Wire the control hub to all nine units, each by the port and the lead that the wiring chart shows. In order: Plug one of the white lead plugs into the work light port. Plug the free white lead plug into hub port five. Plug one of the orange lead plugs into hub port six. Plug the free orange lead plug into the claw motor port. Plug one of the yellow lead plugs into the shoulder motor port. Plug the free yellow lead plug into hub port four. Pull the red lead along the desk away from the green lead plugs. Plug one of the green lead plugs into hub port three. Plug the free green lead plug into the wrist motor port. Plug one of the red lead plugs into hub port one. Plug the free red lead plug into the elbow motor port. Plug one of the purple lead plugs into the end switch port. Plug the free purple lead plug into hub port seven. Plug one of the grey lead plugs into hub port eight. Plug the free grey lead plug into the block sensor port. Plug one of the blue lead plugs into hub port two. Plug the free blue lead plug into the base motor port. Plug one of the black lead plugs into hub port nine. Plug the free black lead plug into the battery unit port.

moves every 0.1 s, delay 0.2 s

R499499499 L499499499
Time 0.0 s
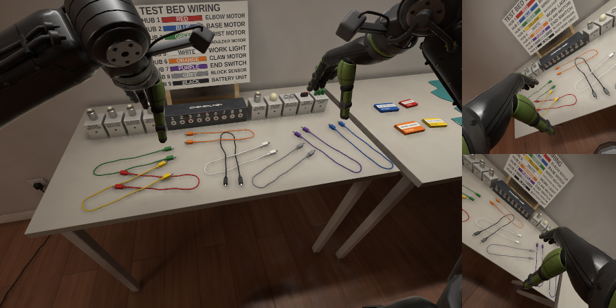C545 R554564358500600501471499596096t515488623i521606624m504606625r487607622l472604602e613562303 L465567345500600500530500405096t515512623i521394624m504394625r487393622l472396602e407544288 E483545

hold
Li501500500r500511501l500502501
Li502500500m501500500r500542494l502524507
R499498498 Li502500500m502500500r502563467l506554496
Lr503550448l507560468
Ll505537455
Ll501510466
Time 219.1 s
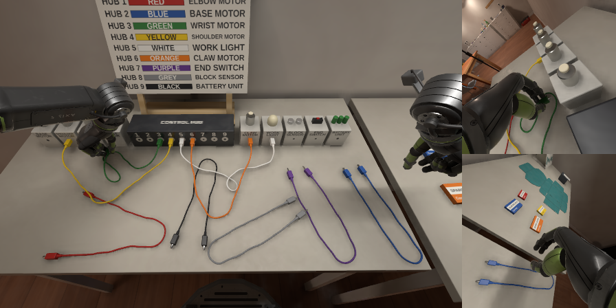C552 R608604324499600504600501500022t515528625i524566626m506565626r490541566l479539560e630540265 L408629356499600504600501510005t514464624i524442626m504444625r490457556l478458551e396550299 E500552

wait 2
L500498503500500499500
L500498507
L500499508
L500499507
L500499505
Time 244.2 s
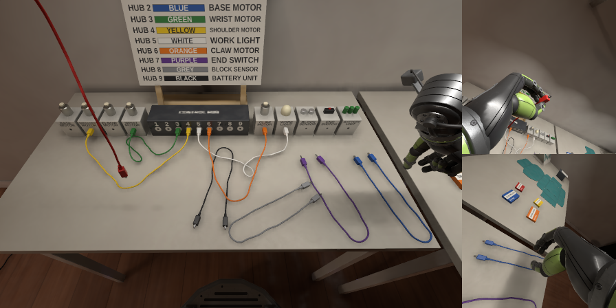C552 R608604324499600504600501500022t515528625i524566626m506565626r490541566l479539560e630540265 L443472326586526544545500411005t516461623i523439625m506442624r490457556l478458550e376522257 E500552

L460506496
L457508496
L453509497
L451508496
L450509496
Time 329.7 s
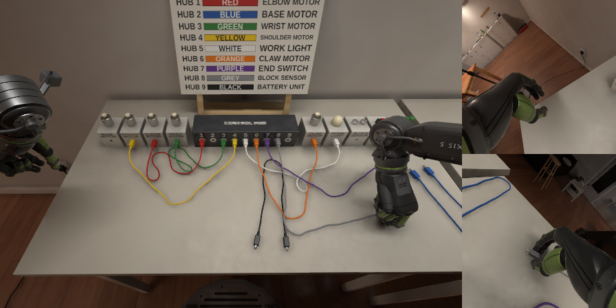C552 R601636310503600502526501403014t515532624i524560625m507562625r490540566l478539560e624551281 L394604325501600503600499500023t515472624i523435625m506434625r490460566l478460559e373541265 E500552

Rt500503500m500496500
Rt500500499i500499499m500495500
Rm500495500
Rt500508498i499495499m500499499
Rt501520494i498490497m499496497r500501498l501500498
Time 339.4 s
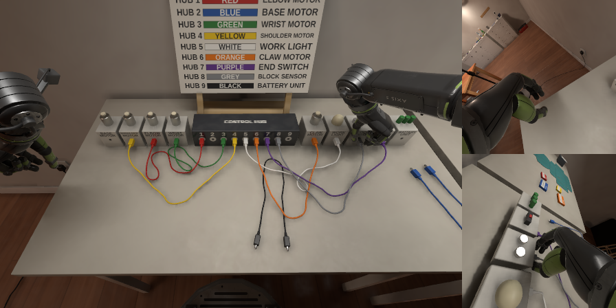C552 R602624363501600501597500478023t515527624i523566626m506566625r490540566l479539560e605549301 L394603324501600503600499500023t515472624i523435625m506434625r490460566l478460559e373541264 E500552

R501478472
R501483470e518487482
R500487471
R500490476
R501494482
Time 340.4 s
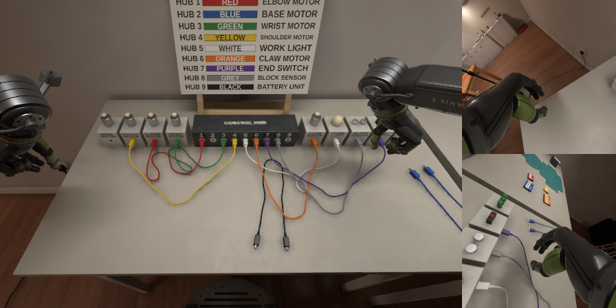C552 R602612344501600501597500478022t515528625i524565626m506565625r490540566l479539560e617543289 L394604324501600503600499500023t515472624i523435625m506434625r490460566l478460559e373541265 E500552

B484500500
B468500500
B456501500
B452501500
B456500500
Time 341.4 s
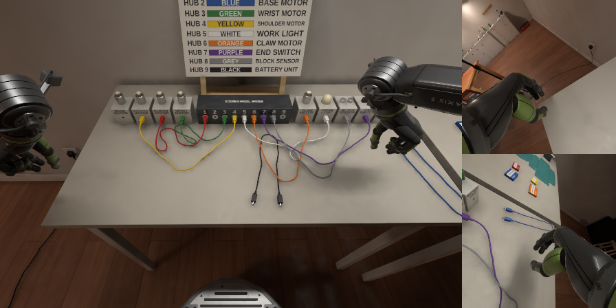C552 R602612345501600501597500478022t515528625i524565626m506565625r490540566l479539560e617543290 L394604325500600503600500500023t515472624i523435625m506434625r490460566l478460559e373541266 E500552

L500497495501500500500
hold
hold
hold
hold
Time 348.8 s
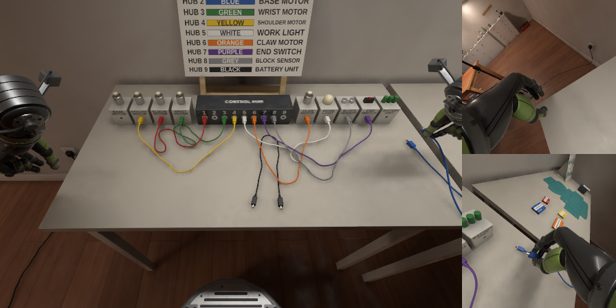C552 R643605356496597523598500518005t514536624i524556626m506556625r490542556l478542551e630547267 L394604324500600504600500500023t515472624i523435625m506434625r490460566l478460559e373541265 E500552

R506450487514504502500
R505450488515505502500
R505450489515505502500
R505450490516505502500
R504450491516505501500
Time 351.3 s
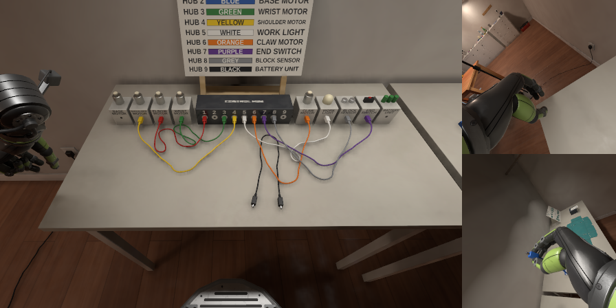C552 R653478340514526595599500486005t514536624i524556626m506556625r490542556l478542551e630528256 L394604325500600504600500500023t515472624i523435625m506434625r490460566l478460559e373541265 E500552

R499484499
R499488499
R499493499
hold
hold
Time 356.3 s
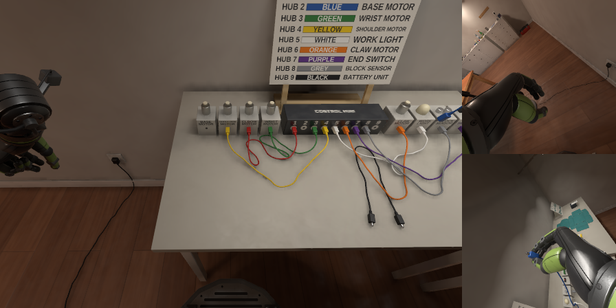C552 R654470340515526595599499485005t514536624i524556626m506556625r490542556l478542551e629523258 L395604324501600503600499500023t515472624i523435625m506434625r490460566l478460559e374541265 E500552

hold
hold
hold
hold
hold
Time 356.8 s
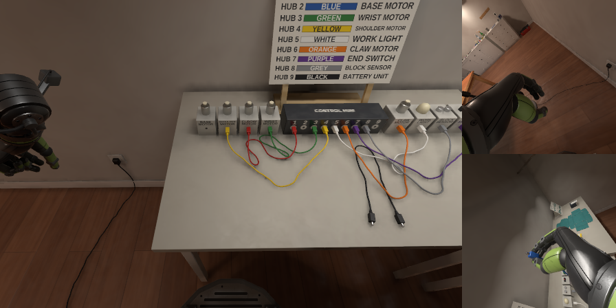C552 R653471340515526595599500485005t514536624i524556626m506556625r490542556l478542551e627523258 L394603325500600504600500500023t515472624i523435625m506434625r490460566l478460559e372541265 E500552

hold
hold
hold
hold
hold
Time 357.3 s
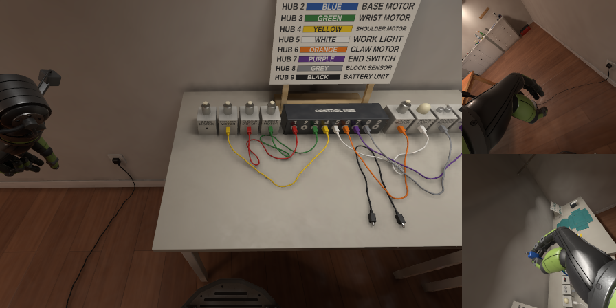C552 R653471340515526595599500485005t514536624i524556626m506556625r490542556l478542551e627523258 L394604325500600504600500500023t515472624i523435625m506434625r490460566l478460559e373541265 E500552

hold
hold
hold
hold
hold
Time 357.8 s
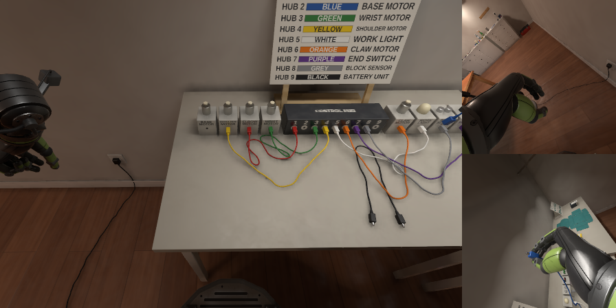C552 R653470340515526595599500485005t514536624i524556626m506556625r490542556l478542551e627523258 L394604325500600504600500500023t515472624i523435625m506434625r490460566l478460559e373541265 E500552

hold
hold
hold
hold
hold
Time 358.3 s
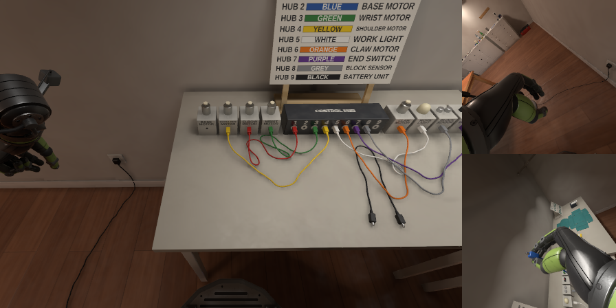C552 R653470340515526595599500485005t514536624i524556626m506556625r490542556l478542551e627523258 L394604325500600504600500500023t515472624i523435625m506434625r490460566l478460559e373541265 E500552

hold
hold
hold
hold
R494501498
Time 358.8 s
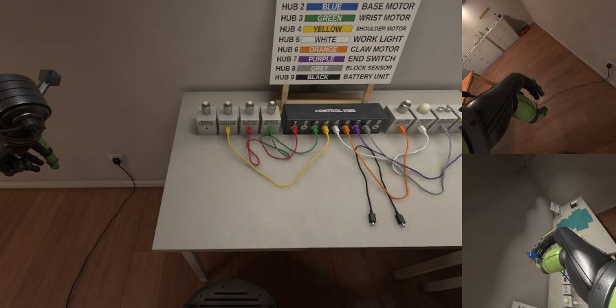C552 R653470340515526595599500485005t514536624i524556626m506556625r490542556l478542551e627523258 L394604325500600504600500500023t515472624i523435625m506434625r490460566l478460559e373541265 E500552

R488503498
R482505498
R478507497
R473510497
R468512497
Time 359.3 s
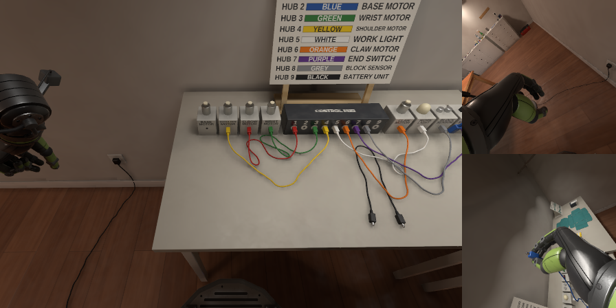C552 R646473340515526595599500485005t514536624i524556626m506556625r490542556l478542551e628525258 L394604325500600504600500500023t515472624i523435625m506434625r490460566l478460559e373541265 E500552

R462513497
R458514496
R455516496
R453517496
R452517495e494490507
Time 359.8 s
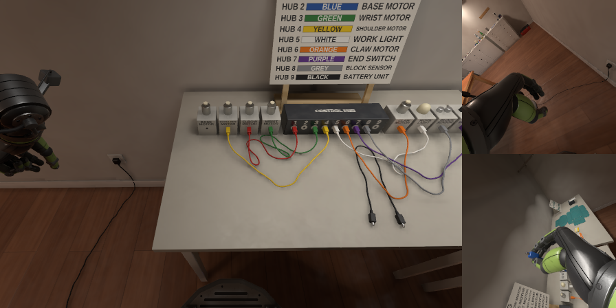C552 R623483338515526596599500485005t514536624i524556626m506556625r490542556l478542551e628526259 L394604325500600504600500500023t515472624i523435625m506434625r490460566l478460559e373541265 E500552

R452518496e492488509
R452517496e489485511
R452517496e486475504
R452517495e482465495
R453517495e477460493
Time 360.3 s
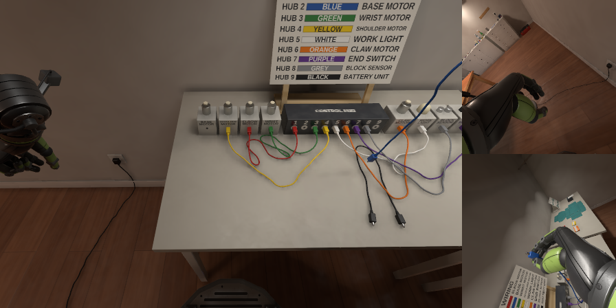C552 R599492336515525596599500485005t514536624i524556626m506556625r490542556l478542551e623517263 L394604325500600503600500500023t515472624i523435625m506434625r490460566l478460559e373541265 E500552

R453517495497499501500e472461496
R454517495495499501500e469464500
R454517495493498501500e466468505
R453516496492497501500e465472508
R454516497491497502500e463476511
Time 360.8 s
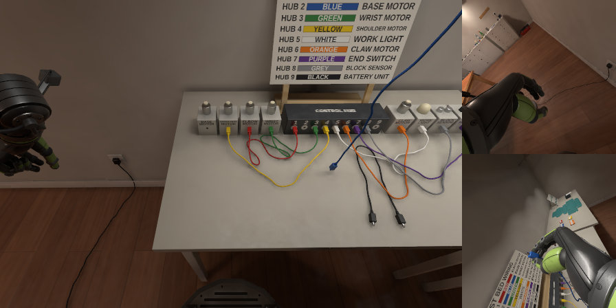C552 R573502334514531594599499486005t514536624i524556626m506556625r490542556l478542551e607497262 L394604325500600504600500500023t515472624i523435625m506434625r490460566l478460559e373541265 E500552

R454516496490497502500e462480513
R454516496489497502500e460480509
R454517496489497501500e458482506
R455517496488497501500e458486508
R457519498488497501500e459489505
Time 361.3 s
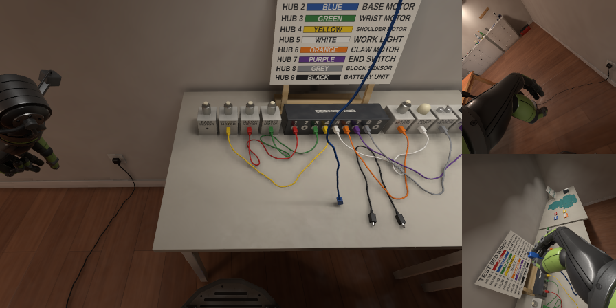C552 R546513333508549587600500491005t514536624i524556626m506556625r490542556l478542551e586485268 L394604325500600504600500500023t515472624i523435625m506434625r490460566l478460559e373541265 E500552

R468527503488496501500e469495509
R483535507488496501500e485504517
R506537512487496502500e506511520
R525536516487497501500
R533536517487497501500
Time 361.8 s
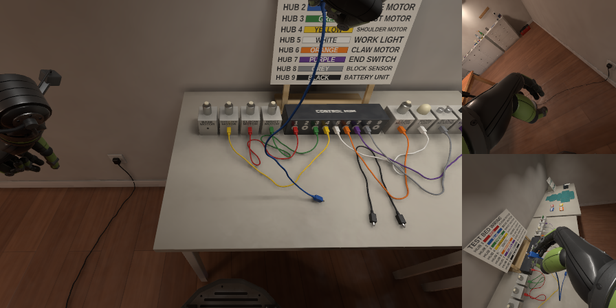C552 R533530335503568573600500497005t514536624i524556626m506556625r490542556l478542551e575485275 L395604325501600504600499500023t515472624i523435625m506434625r490460566l478460559e374541265 E500552

R532537515487496500500
R528538512488496500500
R524540511488497500500
R522543510487497500500e514519514
R520545509488497499500
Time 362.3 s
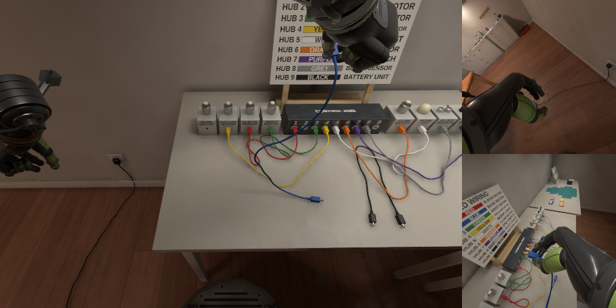C552 R549554343498585553600500504005t514536624i524556626m506556625r490542556l478542551e588496283 L394604324501600504600499500023t515472624i523435625m506434625r490460566l478460559e373541265 E500552

R517546507489497499500e511525519
R514548506488497499500
R513548506489498499500
R511547505490498500500
R510547504491497500500
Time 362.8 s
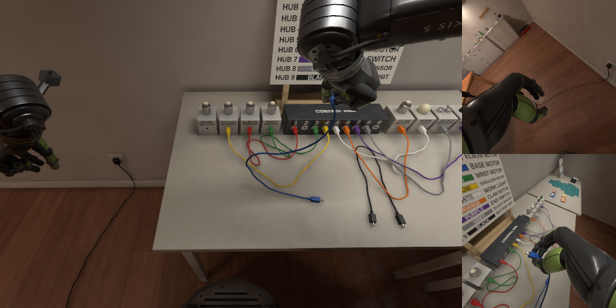C552 R557582347497595532600500509005t514536624i524556626m506556625r490542556l478542551e593509293 L394604324501600504600499500023t515472624i523435625m506434625r490460566l478460559e373541265 E500552

R510546504491497499500
R508542504492498499500e501529516
R507539503494499499500e502530514
R506535502495499499500
R505532501496499500500e500523510
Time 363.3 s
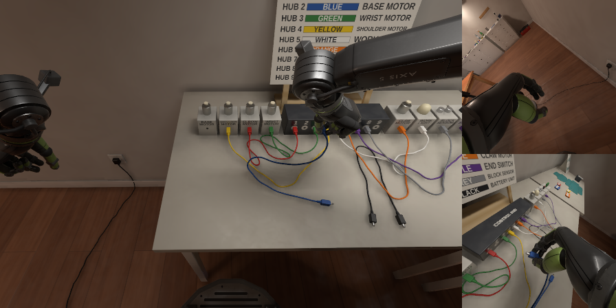C552 R561604349498598518599500512005t514536624i524556626m506556625r490542556l478542551e594523302 L394604324501600504600499500023t515472624i523435625m506434625r490460566l478460559e373541264 E500552

R504527500498499500500e501522508
R504523500e502522506
R503520500e504522504
R503516500e503517503
R502511499
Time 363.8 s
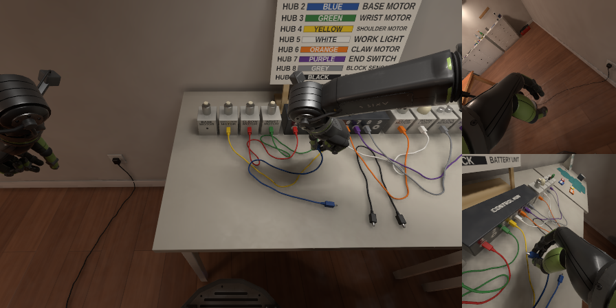C552 R563619349498599514599500514005t514536624i524556626m506556625r490542556l478542551e595536305 L394604324501600503600499500023t515472624i523435625m506434625r490460566l478460559e373541264 E500552

R501507499
R501503499
hold
hold
hold
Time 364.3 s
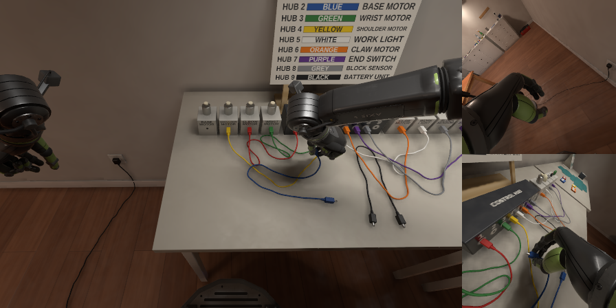C552 R563623350498599514599500514005t514536624i524556626m506556625r490542556l478542551e595539306 L394604324501600504600499500023t515472624i523435625m506434625r490460566l478460559e373541264 E500552

R501502506499503500500
R501504514498506500500
R501506519496509500500
R501506522496512500500
R501506522496513500500
R501505521496512500500
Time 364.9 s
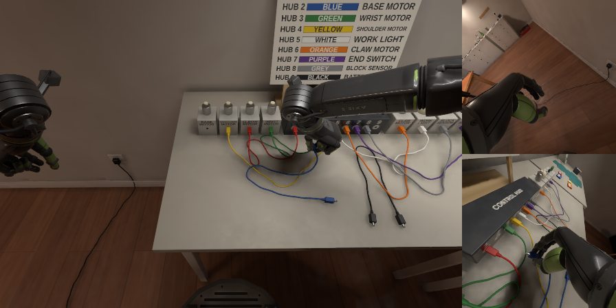C552 R563626359500600508600500497005t514536624i524556626m506556625r490542556l478542551e589543310 L394604324501600503600499500023t515472624i523435625m506434625r490460566l478460559e373541264 E500552

R500504518497510501500
R500504516498507501500
R501503512499504500500
R501501509
hold
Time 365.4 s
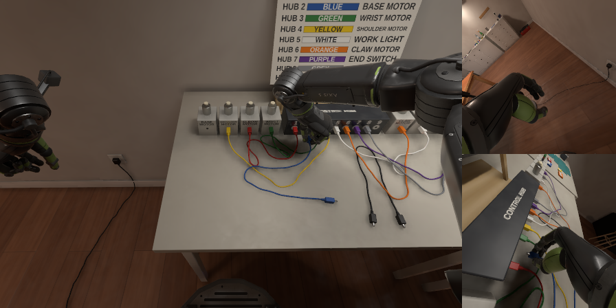C552 R563628367500600503599500483005t514536624i524556626m506556625r490542556l478542551e579549314 L395604324501600504600499500023t515472624i523435625m506434625r490460566l478460559e373541264 E500552

hold
hold
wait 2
R502499500
hold
hold
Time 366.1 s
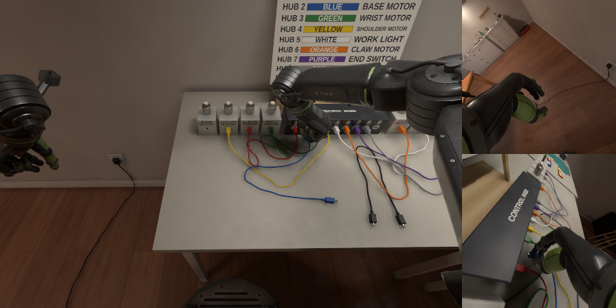C552 R563629369500600503599500483005t514536624i524556626m506556625r490542556l478542551e578550315 L395604324501600504600499500023t515472624i523435625m506434625r490460566l478460559e373541264 E500552

hold
R501499502500501500500
R501499506
R500499507
R500499507
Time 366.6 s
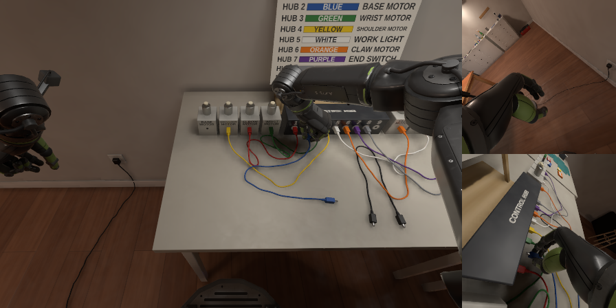C552 R564629370500600503598500482005t514536624i524556626m506556625r490542556l478542551e577550315 L395604324501600504600499500023t515472624i523435625m506434625r490460566l478460559e373541264 E500552

R501499505
R501499503
R500499501
R500499501
R501499501
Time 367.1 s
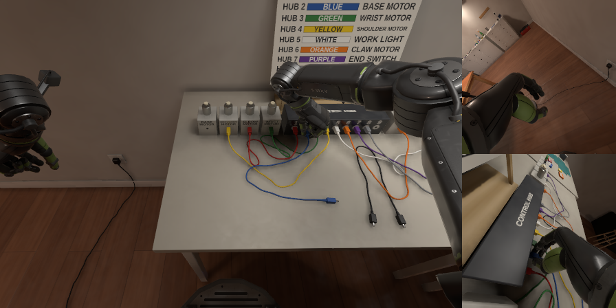C552 R563629373500600503598500483005t514536624i524556626m506556625r490542556l478542551e574551316 L395604324501600504600499500023t515472624i523435625m506434625r490460566l478460559e373541264 E500552

R501499501
R501499501
R501499502
hold
hold
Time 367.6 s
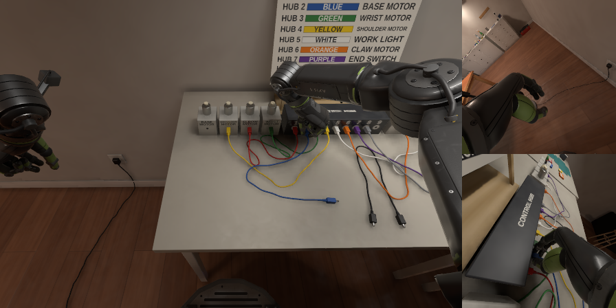C552 R563629374500600503598500483005t514536624i524556626m506556625r490542556l478542551e573552316 L395604324501600504600499500023t515472624i523435625m506434625r490460566l478460559e373541264 E500552

hold
R500499502500504500500
R499498503500508500500
R498498504500507500500
R499499504500504500500
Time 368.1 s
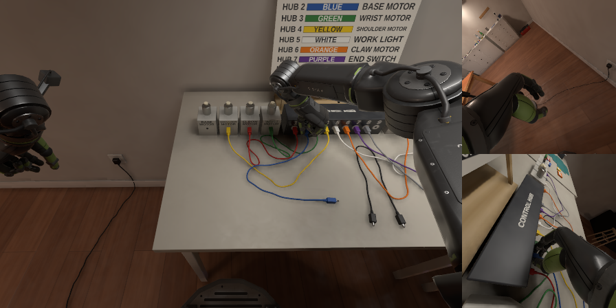C552 R563629375501600502597500477005t513536624i524556626m506557625r490542556l478542551e571554317 L395604324501600504600499500023t515472624i523435625m506434625r490460566l478460559e373541265 E500552

R500499505
R500498506
R500498506
R500499507
R500499508
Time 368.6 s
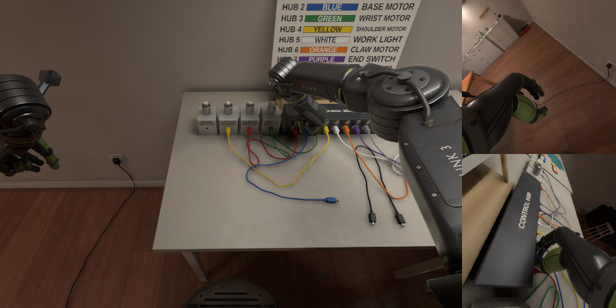C552 R563629376501600501596499473005t512536624i524556626m506557625r490542556l478542551e567556318 L394604325501600504600499500023t515472624i523435625m506434625r490460566l478460559e373541265 E500552

R499499507
R499498505
hold
hold
R500498502502497500500
R501498498503494500500
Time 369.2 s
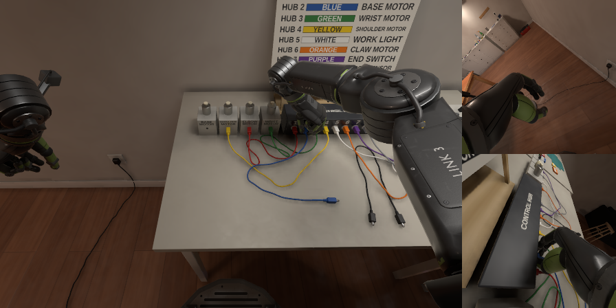C552 R563629377501600501596499473005t512537624i524556626m506558625r490542556l478542551e565557318 L394604325500600504600500500023t515472624i523435625m506434625r490460566l478460559e373541265 E500552

R502499497502494501500
R502499496501494501500
hold
hold
hold
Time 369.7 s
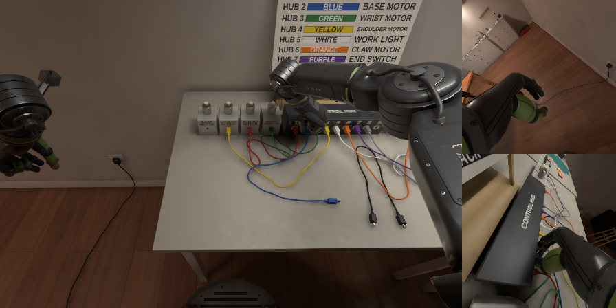C552 R563629376501600504598500482005t514536624i524556626m506557625r490542556l478542551e572553316 L395604324501600503600499500023t515472624i523435625m506434625r490460566l478460559e373541264 E500552

Rt504525489i496485494m499488494l501499501
R501499499t503513495i498495497m500496497r500499502l500500502
Rt501498500i500507500m500505500r500498505l501497505
Rt501493500i501511500m500508500r500498509l501498504
R502498499t501492500i500508499m500508500l500499503
R502496500t501493500l500500502
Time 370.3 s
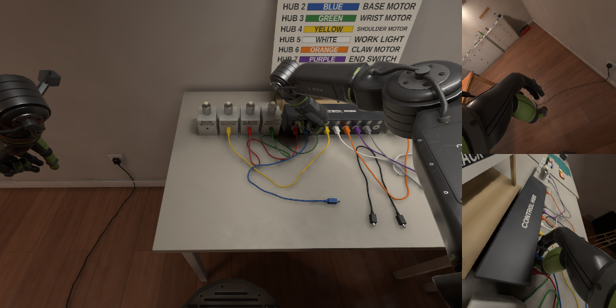C552 R563629376501600503598500482016t515532624i524563626m506563625r490540563l479540556e572553316 L395604324501600504600499500023t515472624i523435625m506434625r490460566l478460559e373541264 E500552

R502491500t500497500m500501500
R501486499t500500501i500503501r500500501l500500502
R502479497i500501501
R504474494500499500500t500501500i500499500
R512470486500498500500l501500501
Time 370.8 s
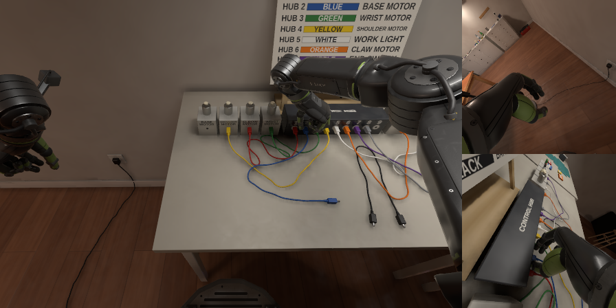C552 R564623376501600504598500482023t515528625i524567625m506565625r490540566l478540558e573549316 L395604324501600503600499500023t515472624i523435625m506434625r490460566l478460559e373541264 E500552

R521470477500497500500i500499500
R531476466499497500500
R537483459499496500500l500499501
R540489456500495500500e550482467
R540492455500495500500e548486463
